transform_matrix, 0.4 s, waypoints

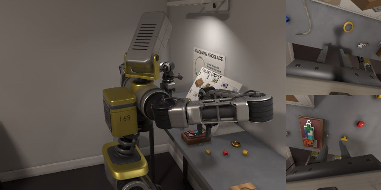R 296 -90 74, 1 10 -99, 27 -96 -10, 36. L 302 300 110, 0 0 -100, -9 -100 0, 35. Base. Camera -283 -956 636, 30 89 -33, 94 -33 -4
right matrix: 0.963 0.268 0.009 0.296 0.266 -0.958 0.104 -0.090 0.037 -0.097 -0.995 0.074; gripper: 0.036
left matrix: 0.996 -0.091 -0.001 0.302 -0.091 -0.996 0.000 0.300 -0.001 0.000 -1.000 0.110; gripper: 0.035
base: 0.000 0.000 0.000

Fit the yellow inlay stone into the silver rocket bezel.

right matrix: 0.990 -0.138 0.002 0.288 -0.138 -0.990 0.008 -0.126 0.001 -0.009 -1.000 0.048
